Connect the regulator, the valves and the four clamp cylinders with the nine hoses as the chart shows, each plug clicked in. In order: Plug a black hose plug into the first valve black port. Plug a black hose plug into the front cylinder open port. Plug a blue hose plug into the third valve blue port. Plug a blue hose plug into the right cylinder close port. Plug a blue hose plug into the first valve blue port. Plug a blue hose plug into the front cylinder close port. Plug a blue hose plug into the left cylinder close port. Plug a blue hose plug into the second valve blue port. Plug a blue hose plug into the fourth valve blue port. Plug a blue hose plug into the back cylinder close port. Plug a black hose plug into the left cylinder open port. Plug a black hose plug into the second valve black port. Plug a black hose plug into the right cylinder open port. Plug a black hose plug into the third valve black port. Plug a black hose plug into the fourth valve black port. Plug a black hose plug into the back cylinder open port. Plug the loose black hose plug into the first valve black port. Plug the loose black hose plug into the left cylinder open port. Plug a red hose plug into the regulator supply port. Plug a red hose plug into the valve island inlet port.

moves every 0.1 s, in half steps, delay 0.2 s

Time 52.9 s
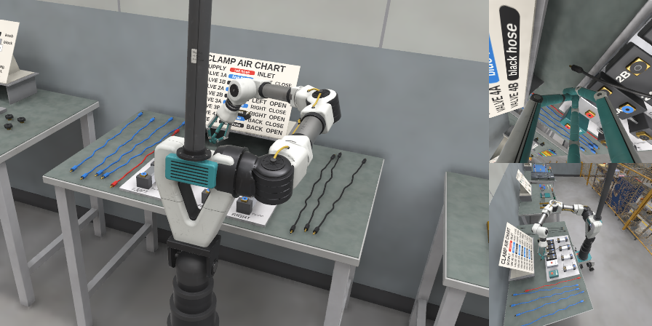C529 R479717685462588530464516408009t500506697i501488697m515503694e570643601

R503478485470524501500
R505482483470524501500
R506484485470522501500
R507486487471522503500
R506484485471522503500
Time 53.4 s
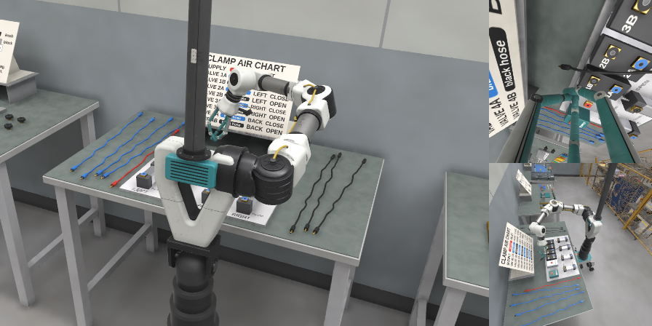C529 R481713681465592517449496414009t500506697i501488697m515503694e566641602

R506486485471522503500
R506486485471522503500
R506488485471522503500
R505488483471524503500
R506492482470524501500
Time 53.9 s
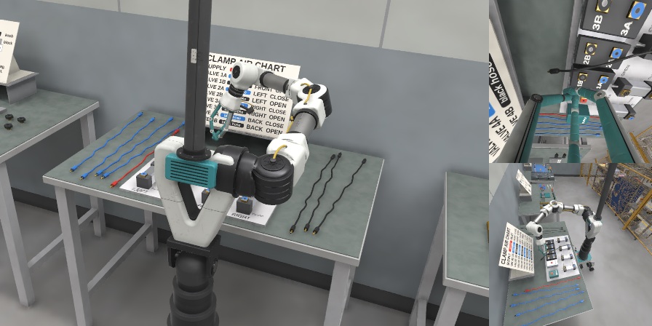C529 R482711678464593503437478426009t500506697i501488697m515503694e563641604

R505496481470524501500
R504504479470522501500
R504510479471522503500
R503512482476518502500
R502510483481514502500
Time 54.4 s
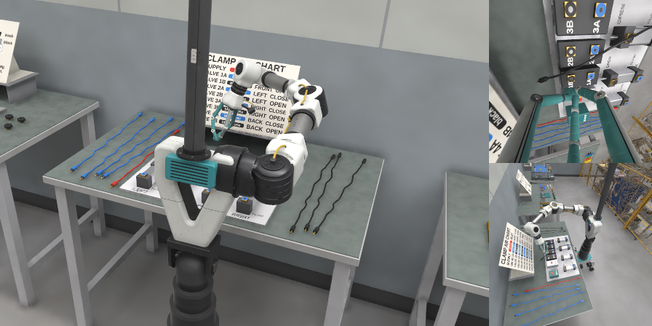C529 R484710674463592491427465441009t500506697i501488697m515503694e560642605

R500506487488510502500
hold
R497500497497502500500
hold
hold
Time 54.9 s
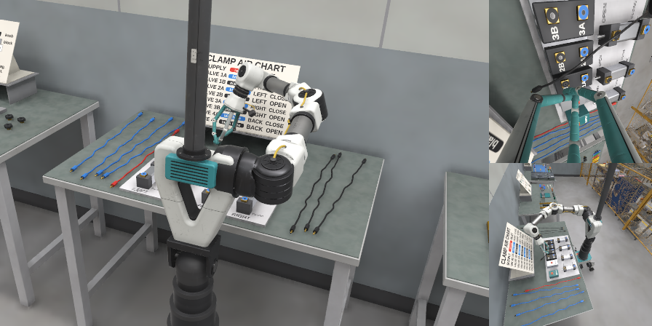C529 R484712670460590483422457454009t500506697i501488697m515503694e560645606

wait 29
Ri503510503m485502506
R499494498t500490503i504513503m482500506
R499490498502500499500t500483503i509516503m476504506
R500492503507496499500t500479503i514519503m470507506
R499496506513490497500t500478503i515520503m469508506
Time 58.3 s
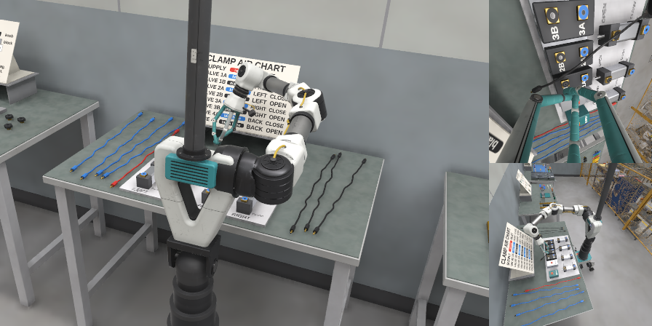C529 R484712671460590483422457454009t500505697i502488697m515503694e560645606

R500502513522484495500t500487501i506512500m483504502
R501506517529478492500
R504508520536474491500
R505508522538472490500i500501500
R508508522539472491500
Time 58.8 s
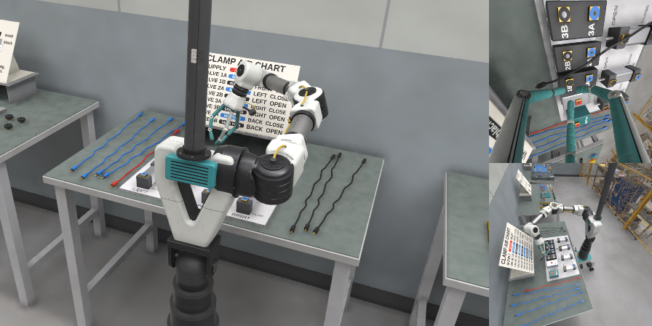C529 R485712672462592488424462447025t500481700i517508700m484510699e561643605

R508510522538472490500
R508510522538474490500
R508508522538474490500e521488488
R509508524536474491500e523490487
R509508524538472493500
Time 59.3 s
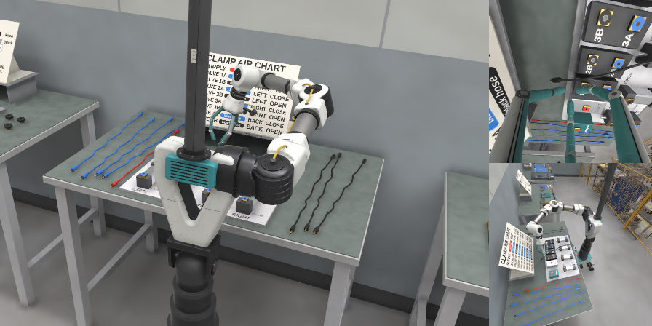C529 R487714678469595506435484425026t500480700i517510699m483510699e565640603

R507512525538472493500
R507514525538472490500
R507514525538472490500
R506516523538472490500
R504520517535474492500
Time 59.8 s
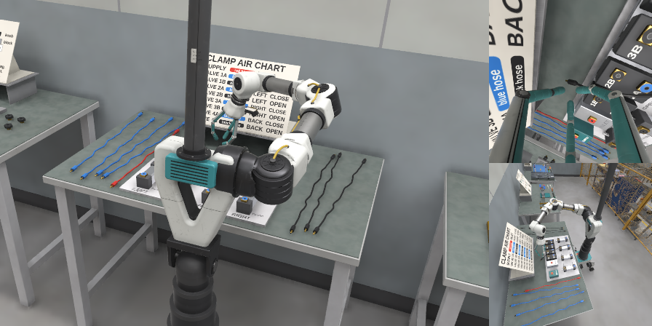C529 R490717686472592528453512413027t500480700i517510699m483510699e570639600

R500526510531478493500
R496532501528480493500
R494536492526482494500
R491536486522484495500
R491534486517488496500
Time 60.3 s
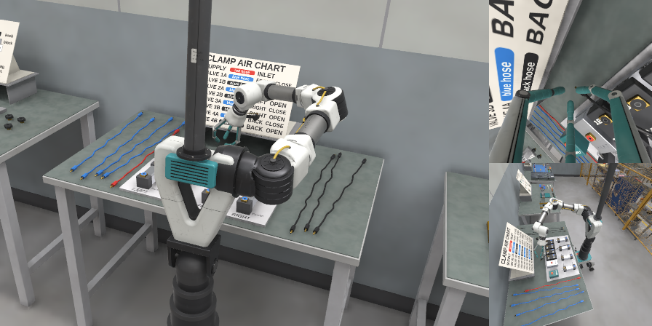C529 R491720690471586543468533411027t500480700i517510699m483510699e575640598

R491526486513492497500
R490522488
R493518488
R492514491
R492512491
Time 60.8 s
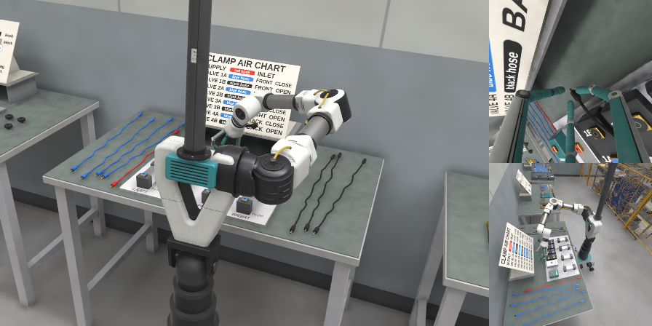C529 R489728689469580551478547414027t500480700i517510699m483510699e577641597

R492510491
hold
hold
hold
hold
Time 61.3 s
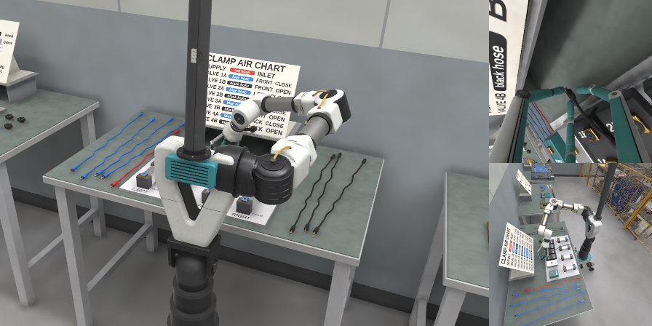C529 R488730687469580552479547414027t500480700i517510699m483510699e576642597

R496500498
Rt500503500i498499500m502499500
R496500498t500506500i496498500m504498500
Ri496498500m504498500
Rt500506500i496497500m504498500
Rt500506500i496497500m504497500
Rt500506500i496497500m504497500
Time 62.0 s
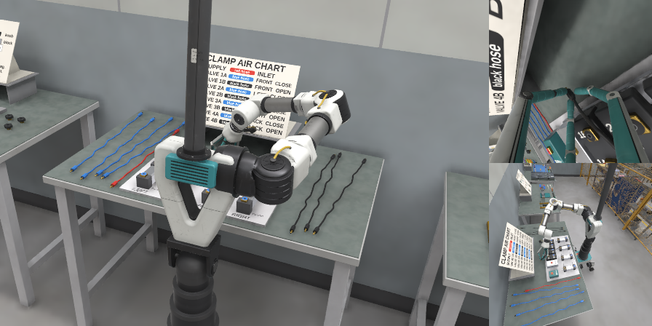C529 R488731687469580552478547414017t500486700i513508699m487508699e576642597

Rt500502499i498499499m501499499
Rt500505498i492495497m507496497
Rt500510496i486492494m513493495
Rt500512495i483490493m516492494
hold
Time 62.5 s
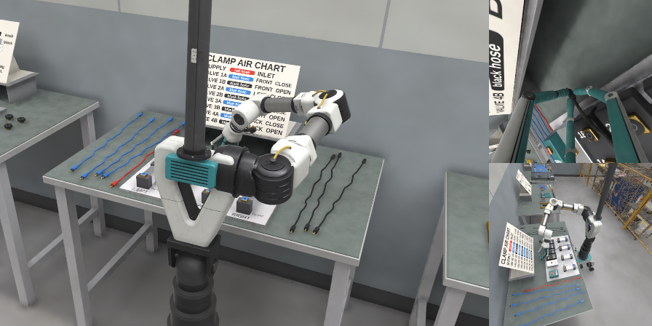C529 R488731687469580552479547414011t500490700i511507700m489506699e576642597

hold
R499492498496500498500t500509497m516492494
R499488498493500498500i483491493
R497478500487500497500i483493493m517492493
R497472500482500497500t500507498i487495495m512493495e488498507
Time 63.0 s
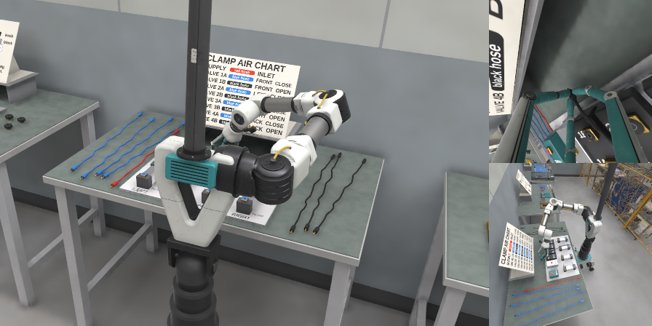C529 R488731687469580551479546414006t500495698i511503699m489506699e576642598

R496468501479500496500e482498509
R497466500478498495500t500496503i501502502m497501502e480498511
R497466500478498495500t500499503i498501502m500499502e479502512
R499468498478500495500t500501502i497500501e479502512
R497472500480500498500i495498500m504498500e479502512
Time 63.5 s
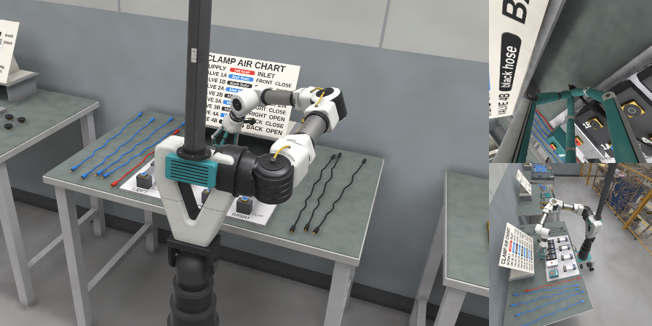C529 R488725686471587540480535409001t500496699i508503699m493504699e573641599

R496476498486500499500t500502499i497499499m502499499
R495482497492500499500t500507497i491495496m508495496
R497490497t500512495i485492493m514492494
Rt500514495i483490492m517490493
Rm516490493
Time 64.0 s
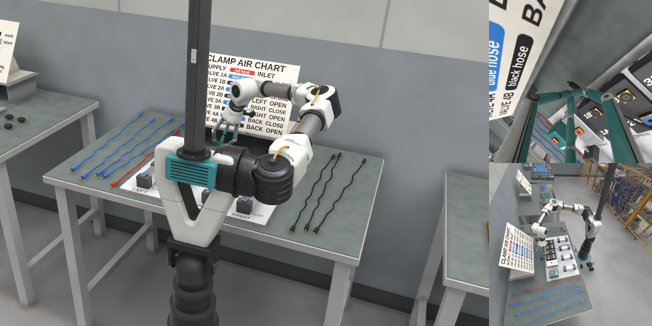C529 R488721686472591530480525405000t500497700i506504700m494504699e570640601

Rt500513495
hold
hold
hold
Rt500510495i486491493m513491493
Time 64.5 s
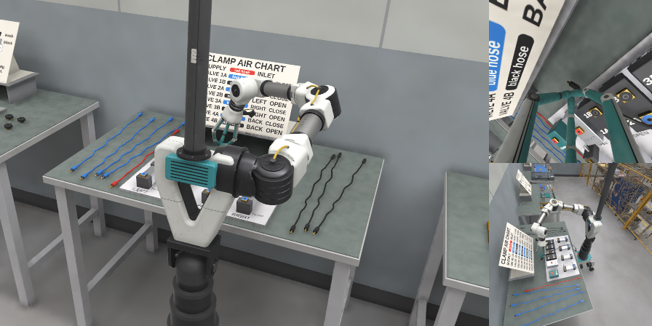C529 R488721686473592530480525405000t500497699i505504700m496504699e569640601

Rt500499498i496497497m503497497
Rt500487500i508504500m491503500
Rt500484501i512507500m488506501
hold
hold
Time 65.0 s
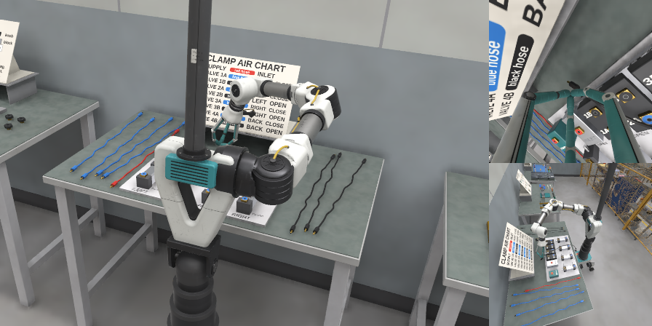C529 R488721686473592530480525405008t500489699i509505699m491505699e569640601

hold
Rm499501500
R500502500503500500500
R501508502510500502500
R505518503521500504500
R509524505532500508500
R511528507536502509500
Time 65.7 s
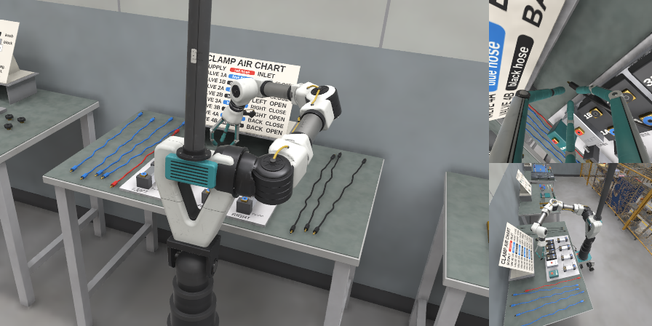C529 R488721686472591530480525405027t500480700i517510699m483510700e570640600

R508528504533502509500
R500526500525500508500
R495522494
R490518490
R488514489
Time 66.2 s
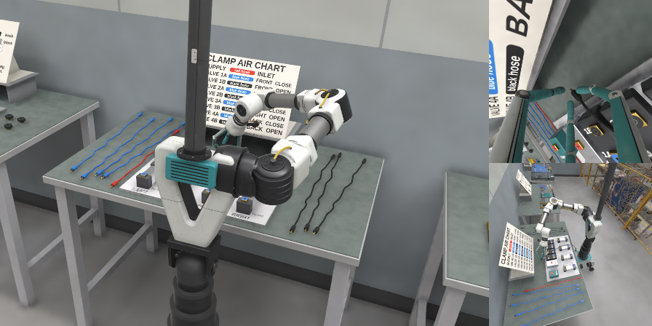C529 R490727688468581550478545413027t500480700i517510699m483510700e578641597

R488512489
R491510489
R494508492
hold
hold
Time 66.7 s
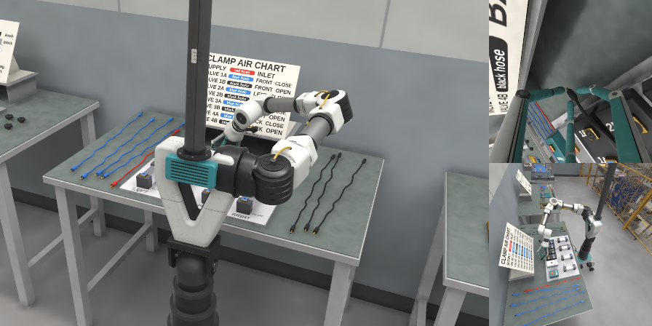C529 R489730687467579552477546414027t500480700i517510699m483510700e578642597

hold
Rt500501500m501499500
Rt500507498i492495498m509495497
Rt500516494i481489493m520489492
R499498498502500499500t500523491i472484487m528484487
Rt500515495i481489492m518489492
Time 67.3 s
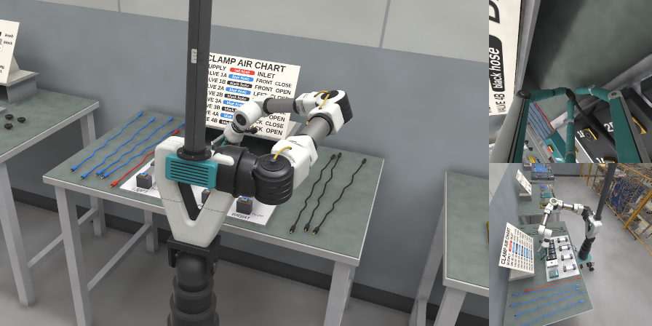C529 R488731686467579551477546414016t500485698i513507698m488507698e578642597

Rt500504500i491496497m507496498
Rt500502501i493497498m505497499
Rt500502500i494497498m505498499
Rt500510496i484492493m514493494
Rt500519492i473485487m526486487
